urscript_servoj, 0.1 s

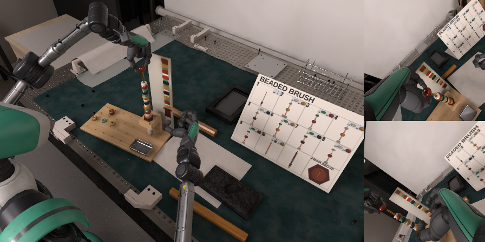R joints 59 76 -41 117 -48 13 -138, 568 -154 1075, 13 99 0, 99 -13 0, 28, tips 16 17 107, 16 77 108, 6 44 74, -10 40 66, -22 39 60. L joints 127 13 -65 67 71 -101 43, 592 11 1185, 0 0 -100, -99 12 0, 11, tips 15 -28 124, 15 -65 126, 7 -45 63, -10 -42 56, -22 -42 51. Torso joints 155. Base. Camera 116 -598 1706, 52 47 -72, 66 -75 -1
servoj([1.0311, 1.3257, -0.7153, 2.0365, -0.8336, 0.2289, -2.4108]) # right
rq_move(180) # right
set_thumb([0.016, 0.017, 0.107]) # right
set_index([0.016, 0.077, 0.108]) # right
set_middle([0.006, 0.044, 0.074]) # right
set_ring([-0.010, 0.040, 0.066]) # right
set_little([-0.022, 0.039, 0.060]) # right
servoj([2.2146, 0.2242, -1.1354, 1.1617, 1.2454, -1.7542, 0.7515]) # left
rq_move(225) # left
set_thumb([0.015, -0.028, 0.124]) # left
set_index([0.015, -0.065, 0.126]) # left
set_middle([0.007, -0.045, 0.063]) # left
set_ring([-0.010, -0.042, 0.056]) # left
set_little([-0.022, -0.042, 0.051]) # left
set_torso([0.155])
set_base([0.000, 0.000, 0.0000])

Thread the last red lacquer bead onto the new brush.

servoj([1.0322, 1.3259, -0.7162, 2.0366, -0.8344, 0.2288, -2.4097]) # right
set_index([0.017, 0.077, 0.108]) # right
set_middle([0.007, 0.044, 0.074]) # right
set_little([-0.021, 0.039, 0.060]) # right
servoj([2.2055, 0.2305, -1.1366, 1.1763, 1.2433, -1.7517, 0.7579]) # left
rq_move(255) # left
set_thumb([0.016, -0.039, 0.122]) # left
set_index([0.017, -0.054, 0.123]) # left
set_little([-0.021, -0.042, 0.051]) # left
set_base([0.000, 0.000, 0.0003])
